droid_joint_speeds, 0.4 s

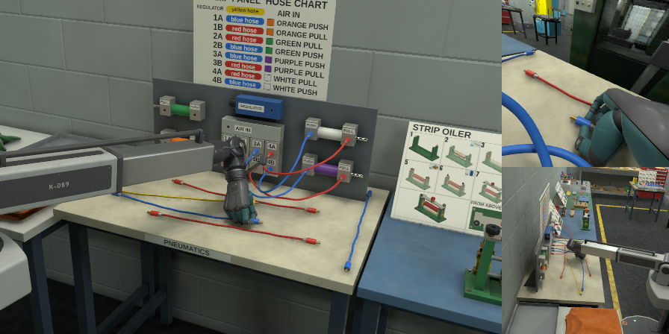R joints 16 84 273 -36 -102 153, 702 -327 -4, 17 -37 -91, -95 -30 -6, 0, tips 18 36 104, 20 58 102, 7 33 78, -8 30 70, -17 30 62. Torso joints 574. Base. Camera -456 -975 719, 80 46 -38, 51 -86 4

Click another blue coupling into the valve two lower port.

[-0.01, 0.08, -0.014, -0.08, -0.04, -0.15, 1.00, 0.000, 0.000, 0.000, 0.000, 0.000, 0.000, 0.001, -0.002, -0.009, 0.001, -0.003, -0.008, -0.002, 0.003, -0.004, 0.000, 0.000, 0.000, 0.000]
